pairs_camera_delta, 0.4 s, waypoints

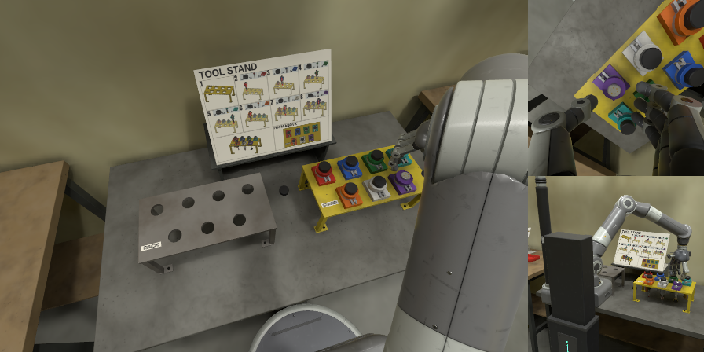R 451 -32 743, -3 52 85, -85 -46 25, 62, tips 0 -44 176, 30 42 178, 0 42 178, -30 41 178. Base. Camera 839, 0 -54 -84

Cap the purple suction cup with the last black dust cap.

position x=-23 y=-12 z=-20 rotation rx=+0.1 ry=+7.5 rz=+12.3 thumb thumb_x=+0 thumb_y=+0 thumb_z=+0 index index_x=+0 index_y=+1 index_z=+0 middle middle_x=+0 middle_y=+0 middle_z=+0 ring ring_x=+0 ring_y=+0 ring_z=+0 | base forward=+0 left=+0 turn_left=+0.0
